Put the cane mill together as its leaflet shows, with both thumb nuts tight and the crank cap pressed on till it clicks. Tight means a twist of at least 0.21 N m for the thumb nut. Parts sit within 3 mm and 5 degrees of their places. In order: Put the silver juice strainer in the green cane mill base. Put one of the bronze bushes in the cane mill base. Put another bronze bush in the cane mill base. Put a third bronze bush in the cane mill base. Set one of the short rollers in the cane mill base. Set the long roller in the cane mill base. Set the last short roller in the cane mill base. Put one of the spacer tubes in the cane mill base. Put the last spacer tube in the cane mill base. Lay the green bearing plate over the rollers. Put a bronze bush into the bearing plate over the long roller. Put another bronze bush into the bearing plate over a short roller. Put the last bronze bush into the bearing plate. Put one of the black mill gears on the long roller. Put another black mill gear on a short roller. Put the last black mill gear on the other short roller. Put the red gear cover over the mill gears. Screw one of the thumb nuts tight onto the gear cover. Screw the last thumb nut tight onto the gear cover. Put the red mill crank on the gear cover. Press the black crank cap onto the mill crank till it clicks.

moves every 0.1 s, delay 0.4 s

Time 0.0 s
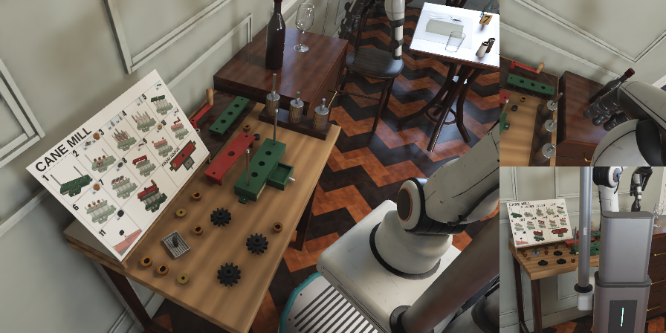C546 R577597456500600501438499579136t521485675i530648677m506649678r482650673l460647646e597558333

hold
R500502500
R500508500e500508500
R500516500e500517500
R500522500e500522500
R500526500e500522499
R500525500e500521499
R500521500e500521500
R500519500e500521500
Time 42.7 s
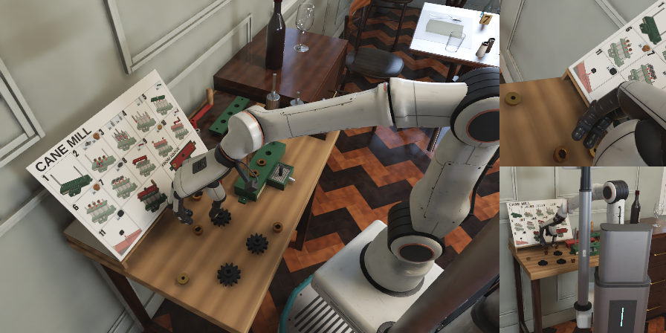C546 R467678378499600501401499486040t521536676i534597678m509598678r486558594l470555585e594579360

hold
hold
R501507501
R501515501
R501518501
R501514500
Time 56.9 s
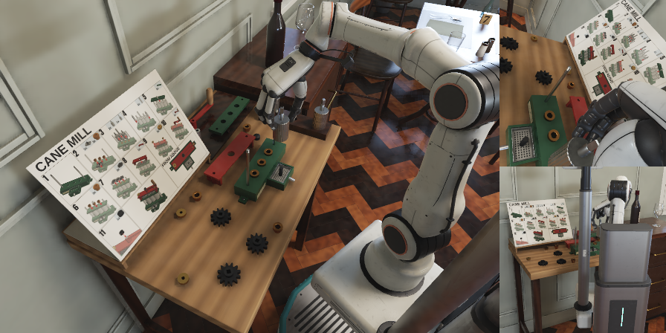C546 R522653445501600500408501462038t522537676i534597678m508597677r485561579l469559572e593580369

hold
hold
R501501499500500502500
R502505499
R502506500500501501500
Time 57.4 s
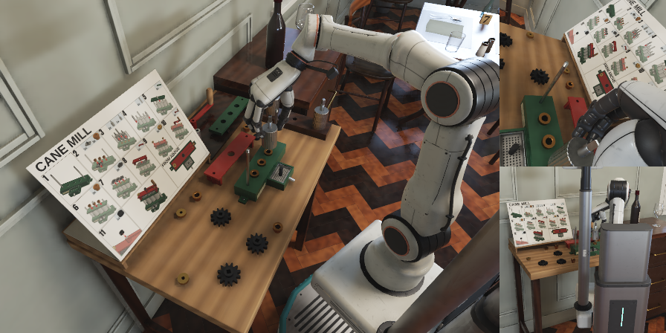C546 R516659444500600500408500462038t522537676i534597678m508597677r485561579l469559572e591581372

R501504500
R501501499
hold
hold
R501503500
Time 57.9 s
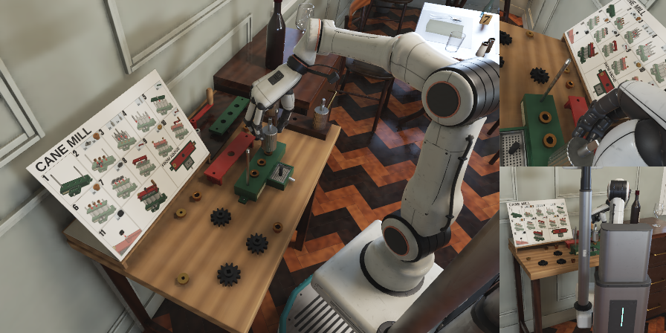C546 R516662444498600500408498462038t522537676i534597678m508597677r485561579l469559572e591581372

R501510500
R501507499
R501499499
hold
hold
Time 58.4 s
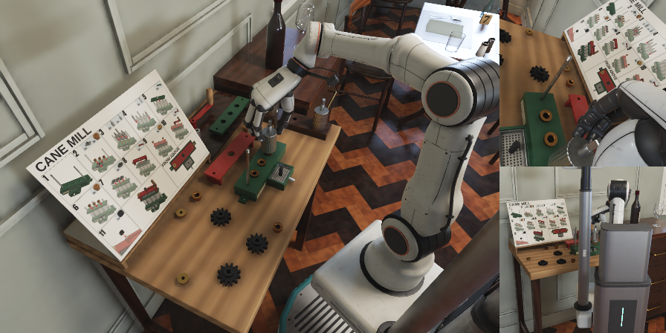C546 R516664445498600500407498462038t522537676i534597678m508597677r485561579l469559572e591581372

R501501500t501514497i499492498m500494498
Rt500499500i500499500m500499500
Ri500501500m500501500
Rt500499500i500502500m500502500
Rt500499500i500502500m500502500
R501499500t500498500i500503500m500503500
R501491500t500490500i500508500m500509500r500498505l501498505
R502484504i500508500m500509500l500498504
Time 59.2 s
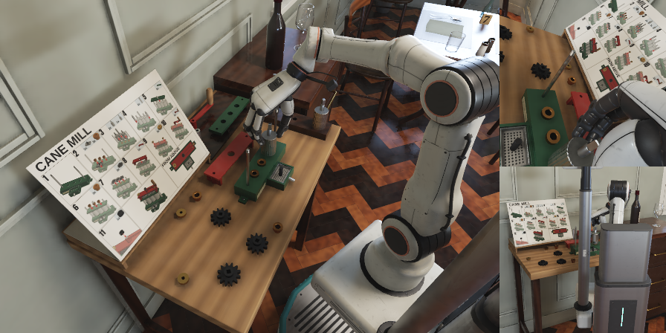C546 R516667445498600500407498462042t522535676i534599678m508598677r485561579l469559572e591581373

R504480519500502500500m500506500r500497510l501497508
R505480535500505500500l501499504
R504484549500506500500r500500505
R503488557500506499500r500500503l501500502
R503493561500505499500r500500503
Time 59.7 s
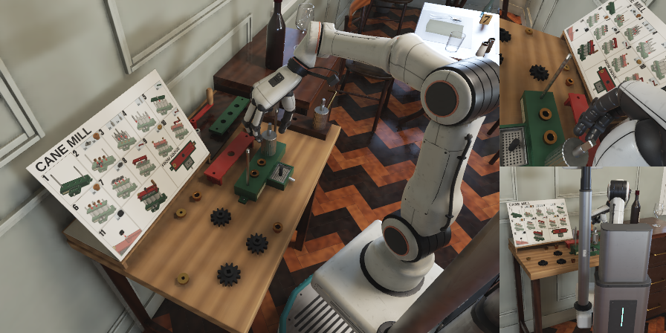C546 R517663446498600500407498463060t522526676i534608678m508608677r485559584l469557576e591581373

R505495561501504499500r500500503l500500502
R507495560501504499500r500500502l500500503
R508495556501503500500
R507497547502502500500r500499501l501500502
R506499536502502499500
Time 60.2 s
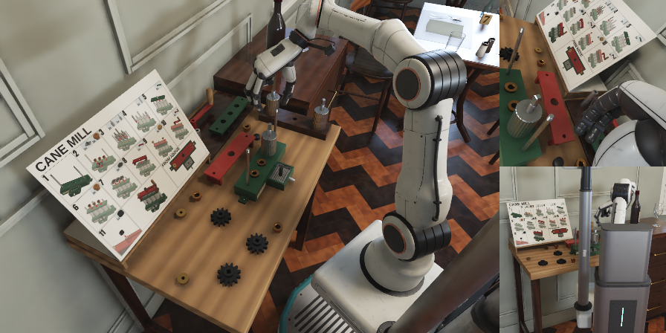C546 R519656475499600499404499472062t522525676i534609678m508608678r486558592l470556581e586586391

R503504521
R502508510
R500506503
R500501500
hold
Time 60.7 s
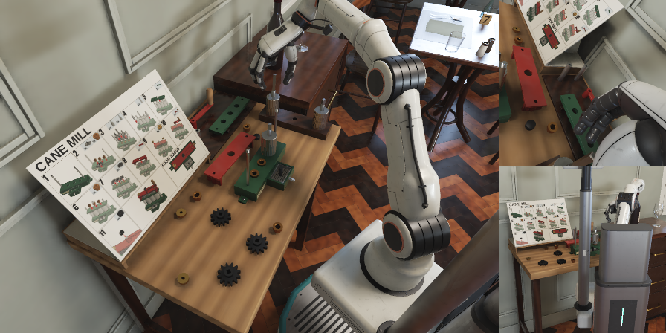C546 R522654499500600499403500476062t522525676i534609678m508608678r486557594l470556584e582601414

hold
R501505499500496500500
R501511499500492500500
R500516500500490500500
R500517499500490500500
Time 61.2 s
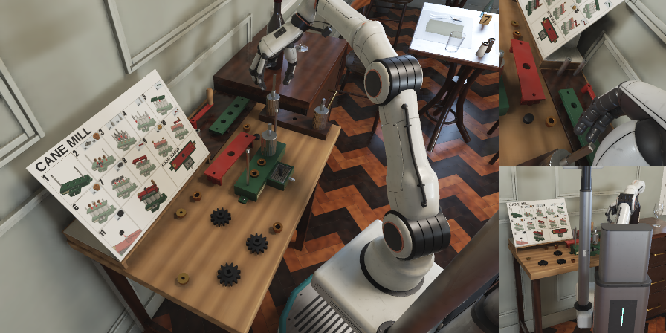C546 R523657502500600500403500477062t522525676i534609678m508608678r486557594l470556584e581603416

R500519499500493500500
R500519499500497500500
R501517499
R501515499
R501508499
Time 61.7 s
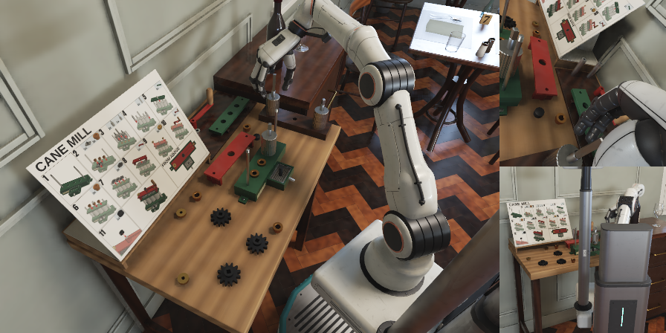C546 R523664502500600501407500462062t522525676i534609678m508608678r486557594l470556584e580607420

hold
R500498499
hold
Rt500502500i500496499m500498500
Rt500508500i500491499m500492500
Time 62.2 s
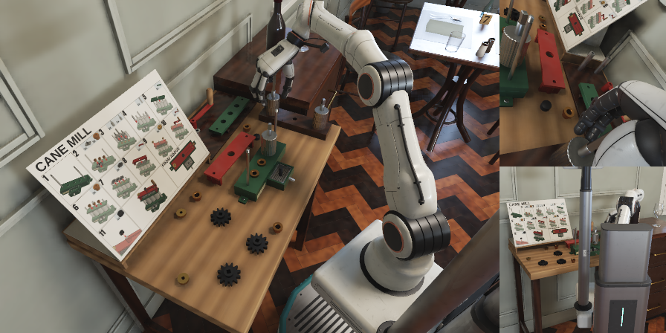C546 R523672502500600500408500461062t522525676i534609678m508608678r486557594l470556584e580608421

R500499499t500511500i500488500m500489500
Rt499511500i500489500m500489500
Rt500501500i499500500m501500500
Rt500509498i499497499m500497499r500501497l500500498
Rt502520495i498492498m500492497r500500496l501500496
R500499499500499501500t502527493i499487497m499488496r500500496
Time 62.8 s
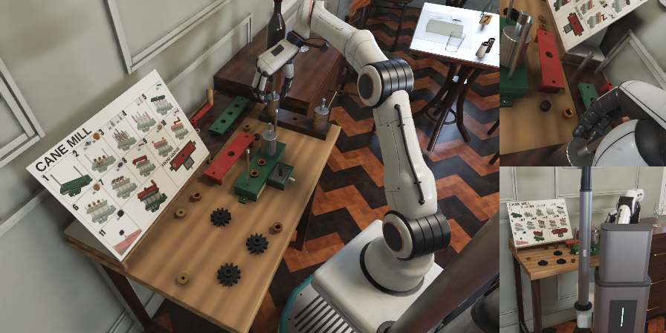C546 R523672502500600500408500461044t522533676i534599678m508599678r486557594l470556584e580608421

Rr500500496l501501496
R500499499500500500500t502528493i498485497m500487496r500500496l501501496
Rr500501496
R500498499r500501496l500501497
Rt502527492r500501496l500501497
R500498499
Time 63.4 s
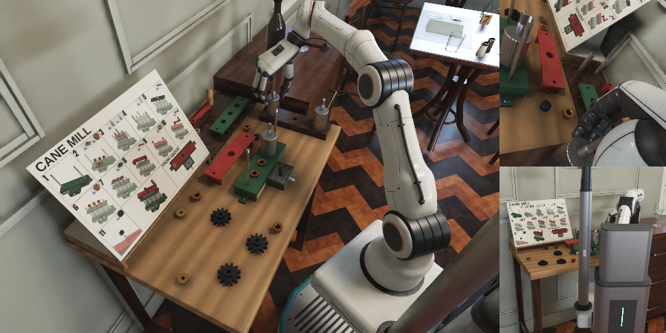C546 R523672502500600500408500460039t522537676i534597678m508597677r486557589l470556580e580608421

R500497499r500501496l500501497
R500495499
R500493499
R500490499t502526492r499502499l500501499
R500486499
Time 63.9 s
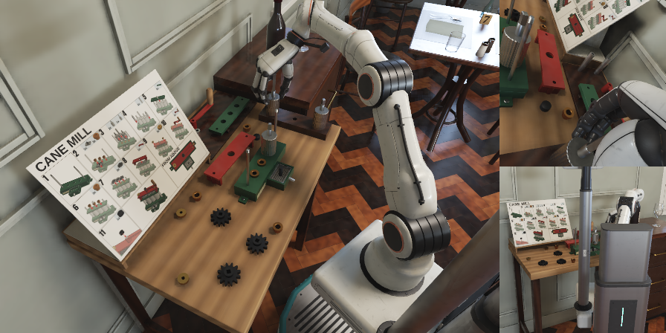C546 R523672502500600500408500460039t522537676i534597678m509596677r486558583l470558575e580608421

R501481498
R500476497t502525493i499486496r500502499
R498476493500501500500
R495479486500502500500
R491481475500503500500
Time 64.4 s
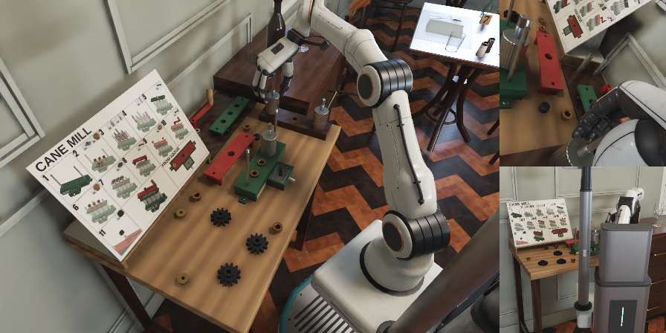C546 R522669502500600500408500460039t522537676i534597678m509597678r486560580l469560572e580608421

R487480464500505500500
R484478455500506500500t502524493i498487496
R481475448500507500500m499488495
R480474444500507500500m499488496
R480474443500507501500t502526493
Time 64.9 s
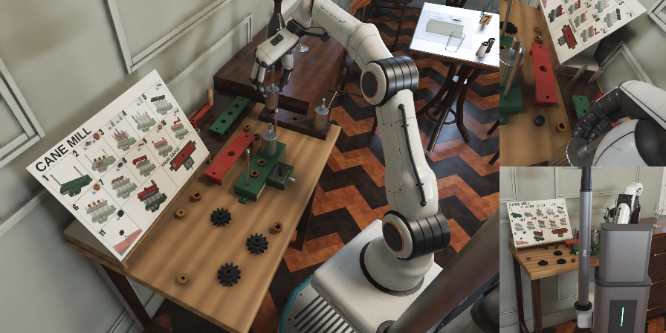C546 R520660496500600500407500463039t522537676i535597678m509597678r486561579l469560572e580602415

R482477443500507501500t502527492i497486496m500487495
R485479443500507501500
R489485447499507501500
R494490453499506500500
R500497460499505500500
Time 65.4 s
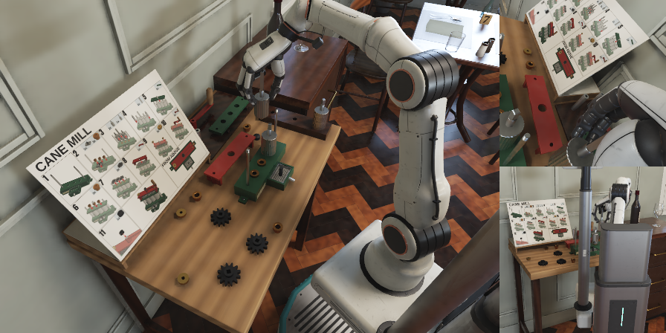C546 R510650469500600501403501476038t522537676i535597678m508597678r486561579l469560572e584586389

R505502466500504501500
R511509474500504501500
R514514480499504500500
R514519488499503500500
R511520494
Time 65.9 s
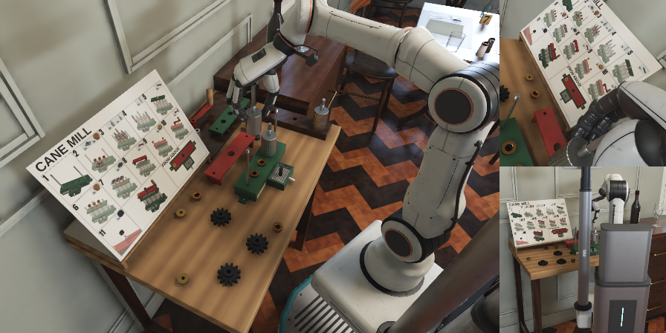C546 R504645442500600501401500488038t522537676i534597678m509597678r486561579l469560572e593580366

R507517497
R503511499
R501504500500501500500
hold
hold
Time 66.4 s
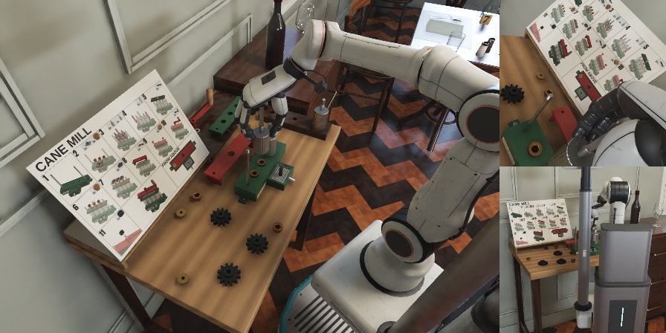C546 R510655433500600501400500494038t522537676i534597678m509596678r486561579l469560572e600579355

hold
R501498500500497500500
R501500500499495501500
R501502500499496501500
R502502500
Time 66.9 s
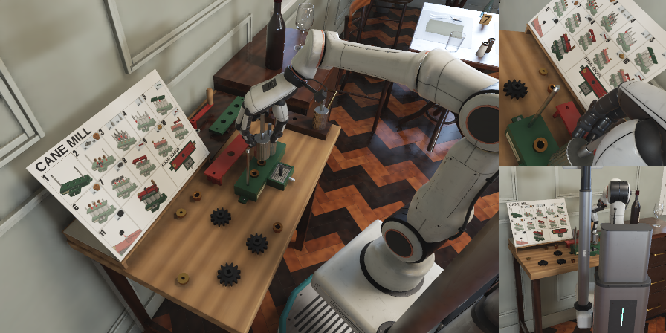C546 R510660433500600500400500495038t522537676i534597678m509596678r486561579l469560572e600579355

R502502500500499500500
R501502500
hold
R501498499
hold
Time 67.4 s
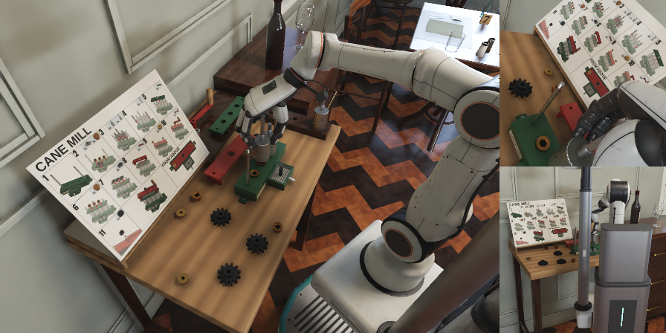C546 R510662433499600500401499489038t522537676i534597678m509596678r486561579l469560572e599579357

hold
R501503500
R501510499499499501500
R501508499
R501499500500500500500
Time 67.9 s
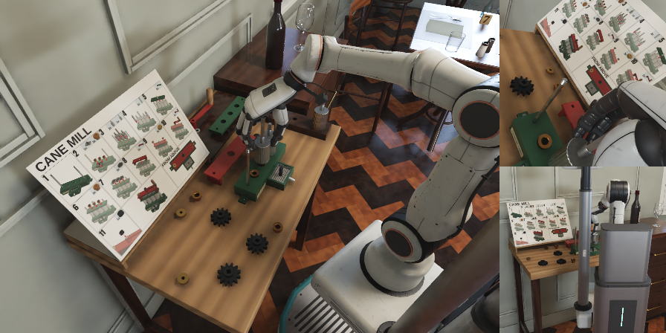C546 R510663433499600499401499489038t522537676i534597678m509596678r486561579l469560572e598579358

hold
hold
R501501500t501521495i499490498m500490497
Rt500507499i500496500m500496499
Rt500499500i500501500m500501500
